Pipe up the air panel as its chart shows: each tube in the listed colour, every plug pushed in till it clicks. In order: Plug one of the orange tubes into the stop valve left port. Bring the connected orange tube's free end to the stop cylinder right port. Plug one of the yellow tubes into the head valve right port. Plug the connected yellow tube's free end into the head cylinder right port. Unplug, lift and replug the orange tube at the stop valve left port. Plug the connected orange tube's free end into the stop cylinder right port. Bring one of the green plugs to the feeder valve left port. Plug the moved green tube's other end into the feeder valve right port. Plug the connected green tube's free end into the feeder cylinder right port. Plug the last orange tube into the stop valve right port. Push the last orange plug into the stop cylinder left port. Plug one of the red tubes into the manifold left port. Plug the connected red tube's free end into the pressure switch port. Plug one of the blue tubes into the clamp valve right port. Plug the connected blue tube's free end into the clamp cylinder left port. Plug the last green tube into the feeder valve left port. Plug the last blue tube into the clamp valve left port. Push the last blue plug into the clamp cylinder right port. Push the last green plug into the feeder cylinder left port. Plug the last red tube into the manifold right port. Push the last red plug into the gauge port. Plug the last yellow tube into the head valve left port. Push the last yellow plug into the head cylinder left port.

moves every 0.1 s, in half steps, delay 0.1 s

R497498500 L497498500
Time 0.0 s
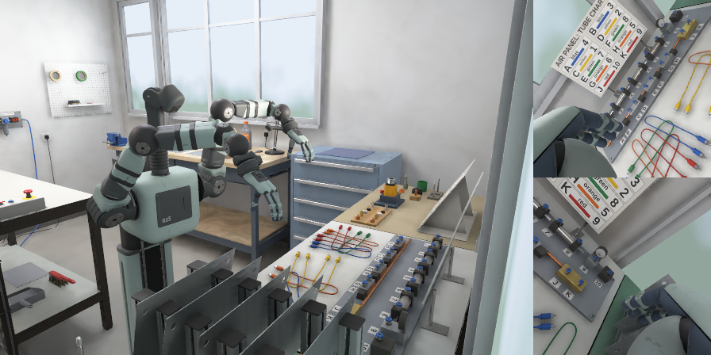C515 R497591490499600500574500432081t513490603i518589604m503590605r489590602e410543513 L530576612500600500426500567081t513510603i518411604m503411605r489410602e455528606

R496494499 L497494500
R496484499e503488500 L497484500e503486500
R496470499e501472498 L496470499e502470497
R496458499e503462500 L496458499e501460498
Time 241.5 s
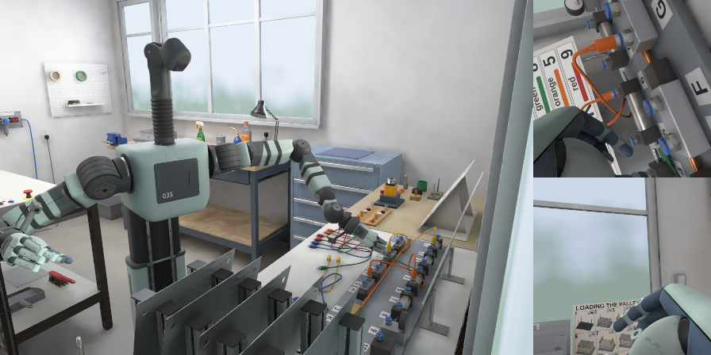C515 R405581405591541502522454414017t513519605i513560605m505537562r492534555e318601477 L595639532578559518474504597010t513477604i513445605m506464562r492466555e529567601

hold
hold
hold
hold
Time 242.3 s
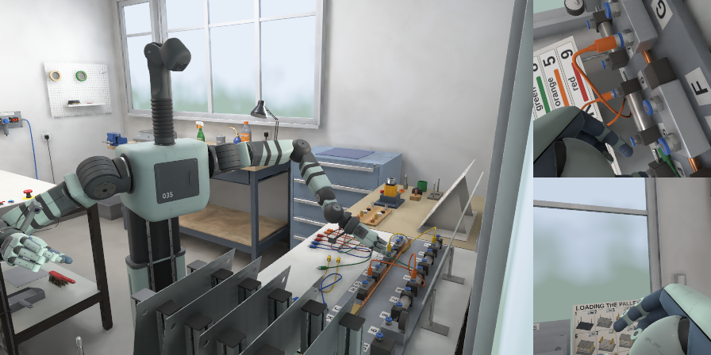C515 R405581405591541502522454414017t513519605i513560605m505537562r492534555e318601477 L595639532578559518474504597010t513477604i513445605m506464562r492466555e529567601

hold
hold
hold
hold
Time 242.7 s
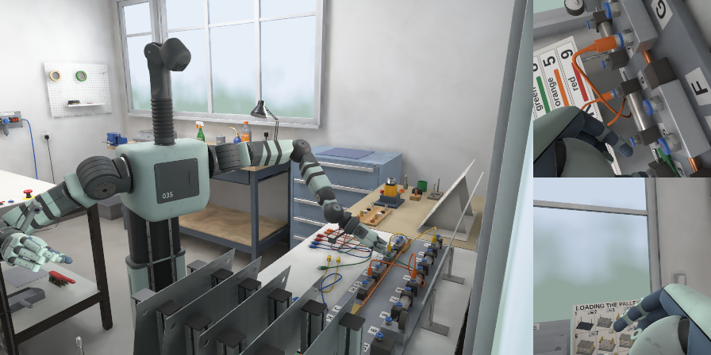C515 R405581405591541502522454414017t513519605i513560605m505537562r492534555e318601477 L595639532578559518474504597010t513477604i513445605m506464562r492466555e529567601

hold
hold
hold
hold
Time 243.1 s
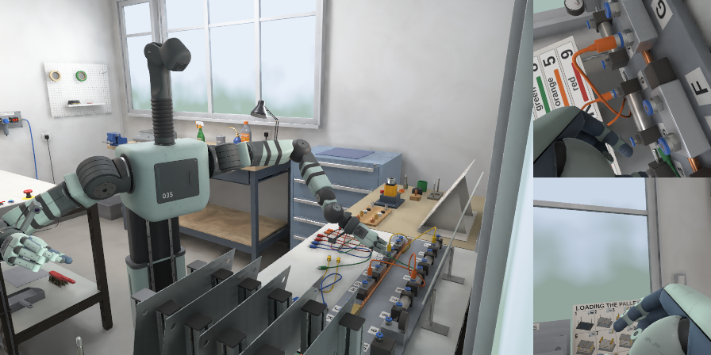C515 R405581405591541502522454414017t513519605i513560605m505537562r492534555e318601477 L595639532578559518474504597010t513477604i513445605m506464562r492466555e529567601

hold
Lt500502500i500498500
Lt500504500i500496500
hold
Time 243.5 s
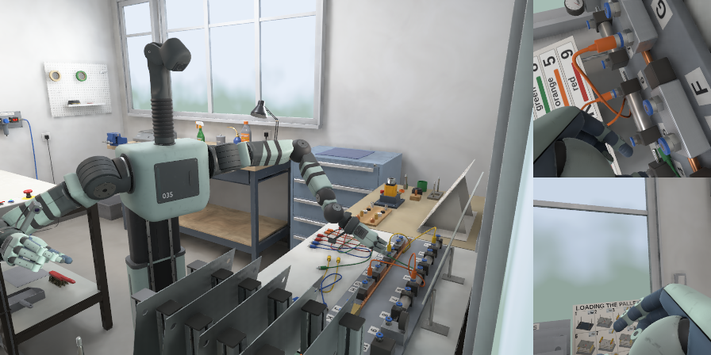C515 R405581405591541502522454414017t513519605i513560605m505537562r492534555e318601477 L595639532578559518474504597010t513477604i513445605m506464562r492466555e529567601

hold
hold
hold
hold
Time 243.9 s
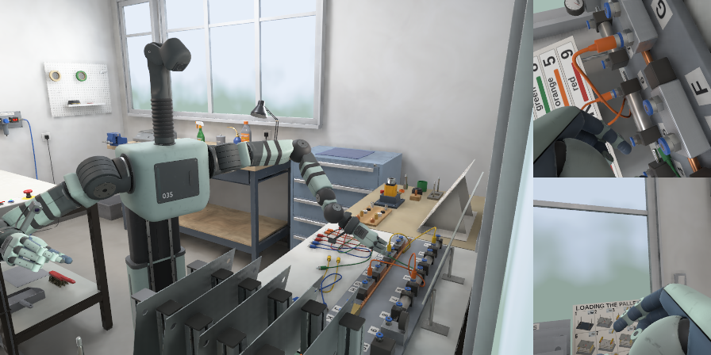C515 R405581405591541502522454414017t513519605i513560605m505537562r492534555e318601477 L595639532578559518474504597016t512480604i513441605m506463562r492466555e529567601

hold
L497496500
L490488500
L480478497
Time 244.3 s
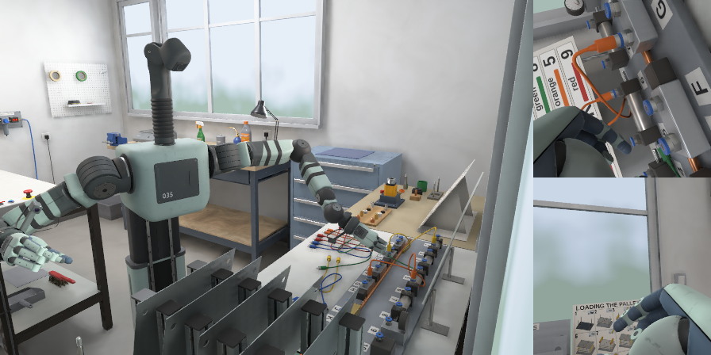C515 R405581405591541502522454414017t513519605i513560605m505537562r492534555e318601477 L595639532578559518474504597016t512481604i513441605m506463562r492466555e529567601

L468464496
L462454494499502502500
L471450495495508514500
L481450498491514526500
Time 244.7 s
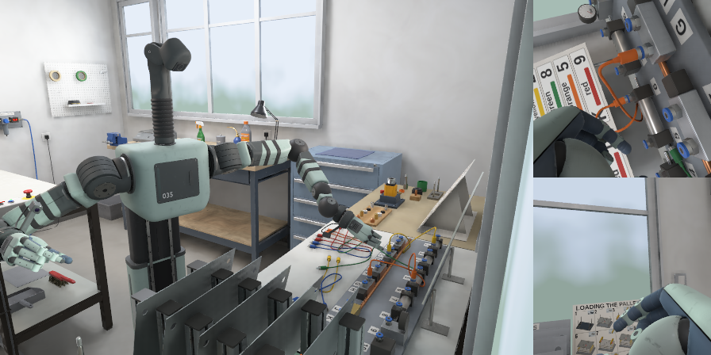C515 R405581405591541502522454414017t513519605i513560605m505537562r492534555e318601477 L588632531578560518475504597016t512481604i513441605m506463562r492466555e527568607

L489452502490516530500
L492454504490516533500
L487458507492516534500
L477468513490514536500
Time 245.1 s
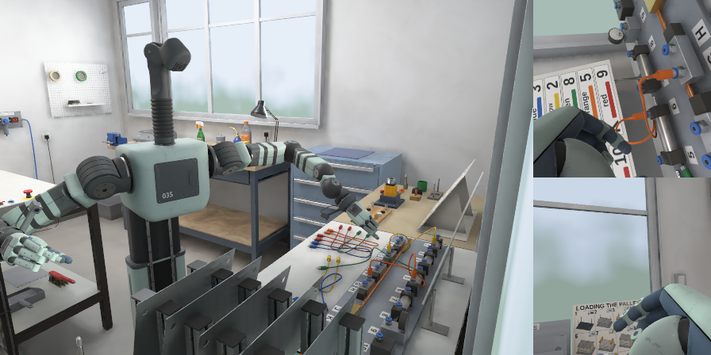C515 R405581405591541502522454414017t513519605i513560605m505537562r492534555e318601477 L585623530565576504485507599016t512481604i513441605m506463562r492466555e522570614

L469486517492512537500
L468504519495510536500
L468514519495510536500
L469520517496510538500
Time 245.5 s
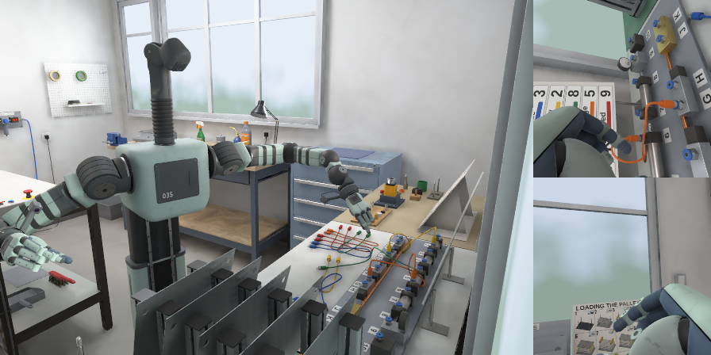C515 R405581405591541502522454414017t513519605i513560605m505537562r492534555e318601477 L578620532542591494492510599016t512481604i513441605m506463562r492466555e521572616

L472524517496508538500
L472528517496508538500
L472528517498508539500
L473528515501506538500
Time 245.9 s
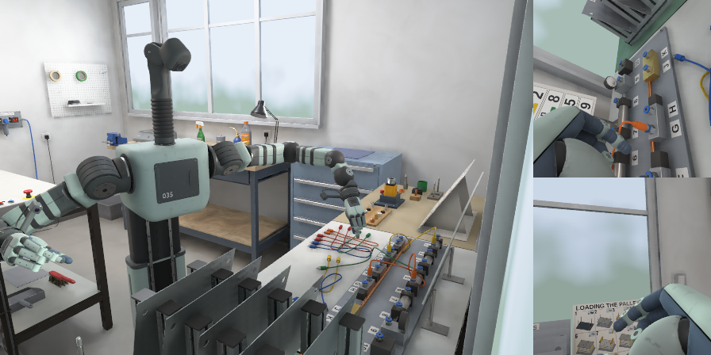C515 R405581405591541502522454414017t513519605i513560605m505537562r492534555e318601477 L571625536514598489496512599016t512481604i513441605m506463562r492466555e521571615

L475530513501504538500
L476534515501504538500
L477536513501506538500
L480538510501506538500
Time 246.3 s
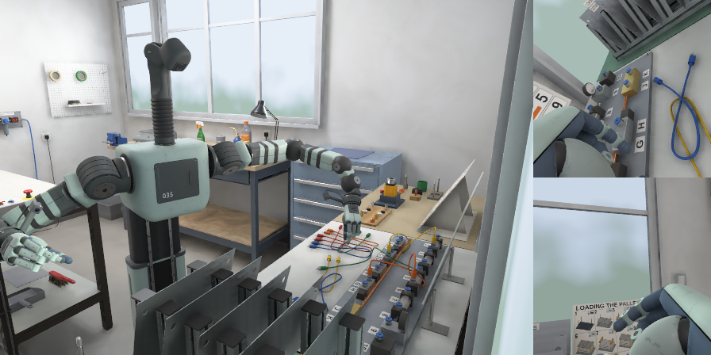C515 R405581405591541502522454414017t513519605i513560605m505537562r492534555e318601477 L565632539484598489497511599016t512481604i513441605m506463562r492466555e525567610

L484542508504504538500
L487544507505502539500
L488544506504502538500
L492544504504504538500
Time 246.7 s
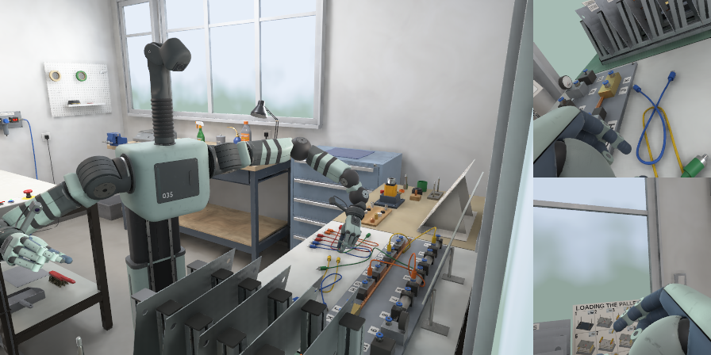C515 R405581405591541502522454414017t513519605i513560605m505537562r492534555e318601477 L561642541453588493497506600016t512481604i513441605m506463562r492466555e532567595

L496544502505504536500
L496542502504502531500
L495524504501500518500
hold
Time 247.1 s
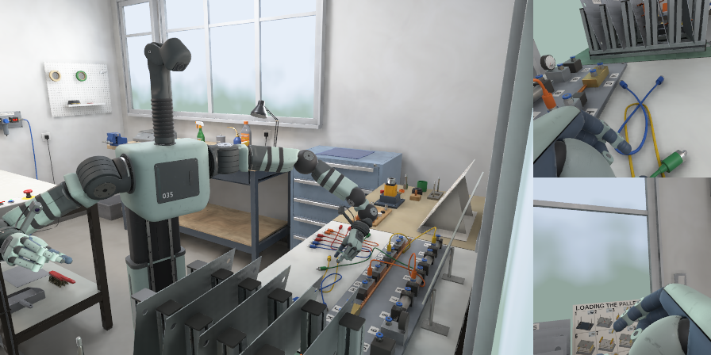C515 R405581405591541502522454414017t513519605i513560605m505537562r492534555e318601477 L560650541434575497499503600016t512481604i513441605m506463562r492466555e534577584

L498498503500500500500
hold
hold
hold
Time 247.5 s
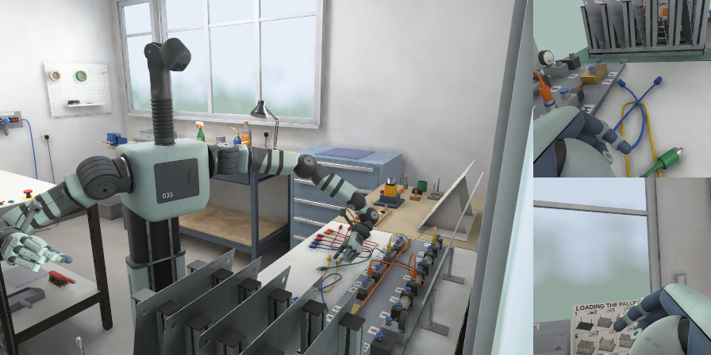C515 R405581405591541502522454414017t513519605i513560605m505537562r492534555e318601477 L559651542432573497499503600016t512481604i513441605m506463562r492466555e534578583

hold
hold
hold
hold
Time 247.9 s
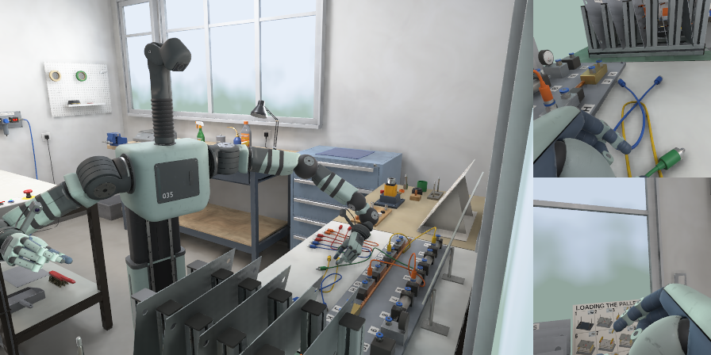C515 R405581405591541502522454414017t513519605i513560605m505537562r492534555e318601477 L559651542432573497499503600016t512481604i513441605m506463562r492466555e534578583

hold
hold
L475504496500490500500t500497500i500502500
L450510492500480500500t501493499i501507499
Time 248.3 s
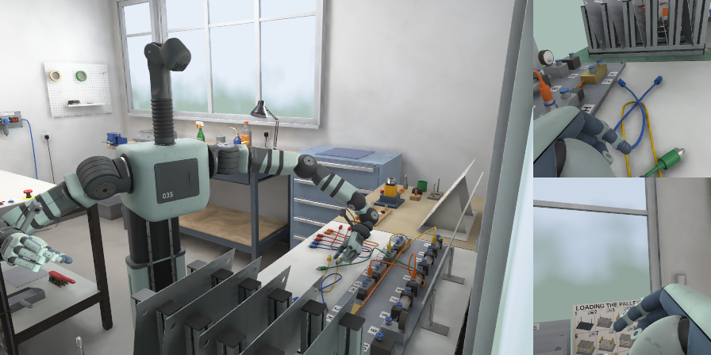C515 R405581405591541502522454414017t513519605i513560605m505537562r492534555e318601477 L559651542432573497498503600016t512481604i513441605m506463562r492466555e534578583

L446520494500476500500t500499500i500501500
L455528496500478500500t500495499i500505499
L474526498500486500500t500502500i499498500
L491518498
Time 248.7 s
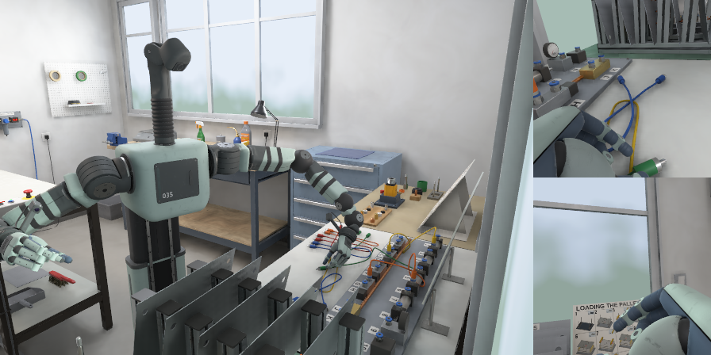C515 R405581405591541502522454414017t513519605i513560605m505537562r492534555e318601477 L549655540433573487483502599010t513477604i513445605m506463562r492466555e530577597

L498510499t500502501
hold
hold
Lt498501500i499497501
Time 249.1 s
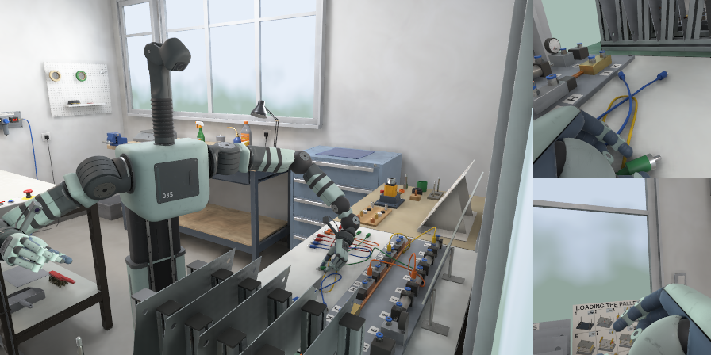C515 R405581405591541502522454414017t513519605i513560605m505537562r492534555e318601477 L548658539433573485481502598010t514477604i513445605m506463562r492466555e530578598

hold
Li499497501
Li499496501
hold
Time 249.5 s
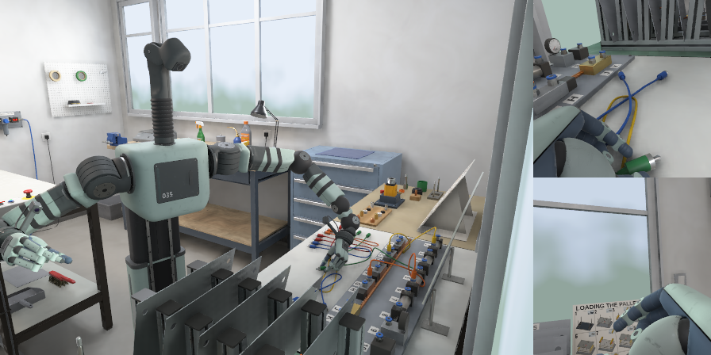C515 R405581405591541502522454414017t513519605i513560605m505537562r492534555e318601477 L548658539433573485481503598010t514477604i513445605m506463562r492466555e530578598

L498504503t497501500
Li499495501
Lt497502501
L499506502t499498500i500502500
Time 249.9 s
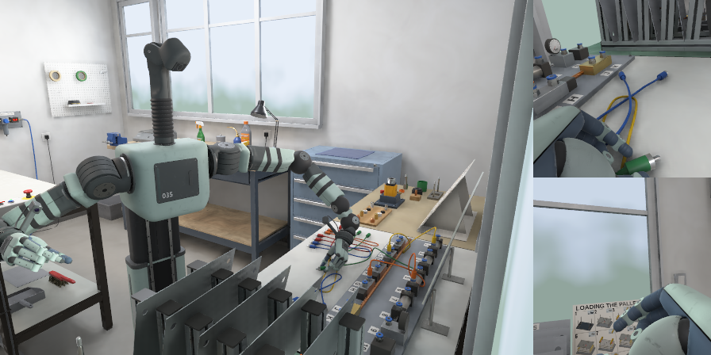C515 R405581405591541502522454414017t513519605i513560605m505537562r492534555e318601477 L548658539433573485481503598010t513477604i513445605m506463562r492466555e530578598

L500508503t499496500i500504500
L501510506t499495500i500505500
Li500505500
Lt498495500i499501500
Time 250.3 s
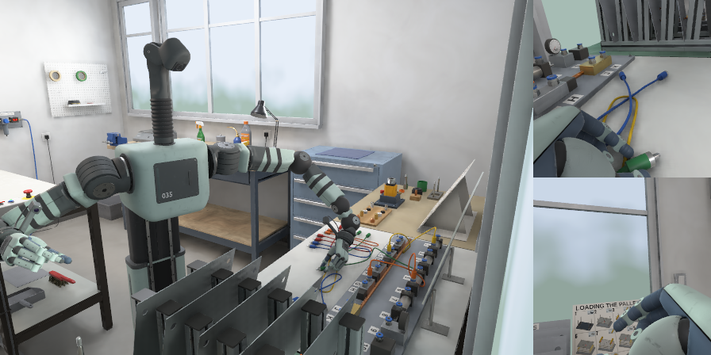C515 R405581405591541502522454414017t513519605i513560605m505537562r492534555e318601477 L549658539433573485481503598008t515475605i513446606m506463562r492466555e530578597

Lt498495499
Lt498494499
hold
Lt499495499i501508498
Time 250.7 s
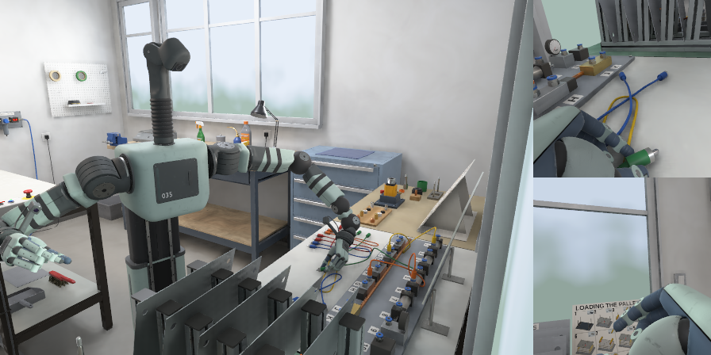C515 R405581405591541502522454414017t513519605i513560605m505537562r492534555e318601477 L549658539434573485481503598004t515471605i513446606m506463562r492466555e530578597

Lt500489496i502515495m500500497r500500498
Lt500484493i503521492
Lr500500497
Li502519493m500500497
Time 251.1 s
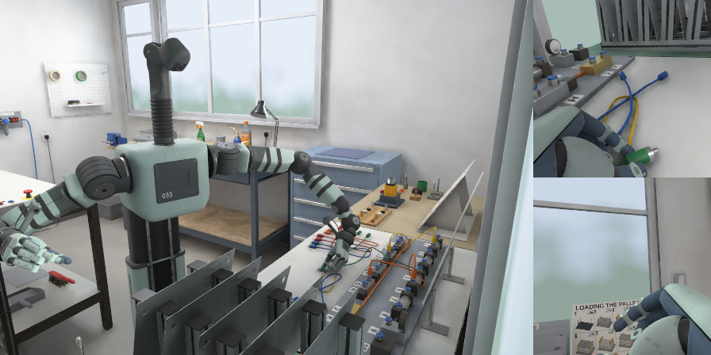C515 R405581404591541502522454414017t513519605i513560605m505537562r492534555e318601477 L549658539434573485481503598001t515469604i514447606m506463560r492466554e530578597

Lr500500498
Lm500500497r500500498
Lm500500497r500500498
hold
